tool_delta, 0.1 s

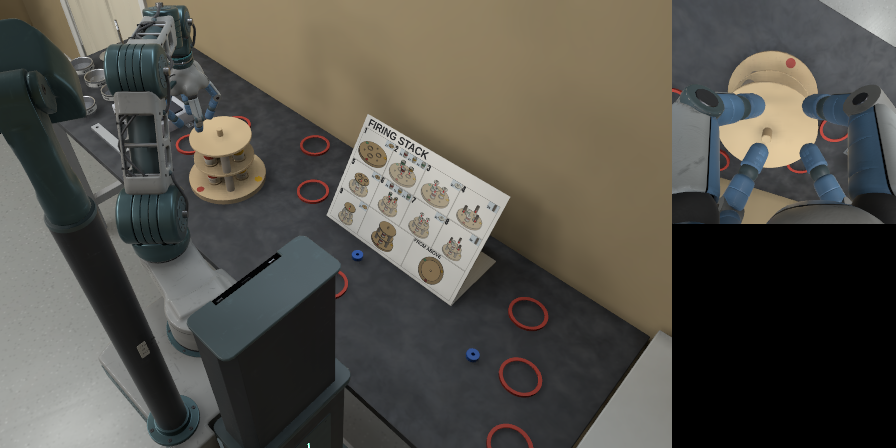R -357 893 1172, 1 100 1, -44 -1 90, 56, tips 0 -38 157, 37 0 157, 0 37 157, -37 0 157. Base. Camera 1907, 0 74 67, 100 0 0

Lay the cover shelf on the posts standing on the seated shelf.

R542486488501500500501t500500500i501500500m500501500r499500500 B500500500
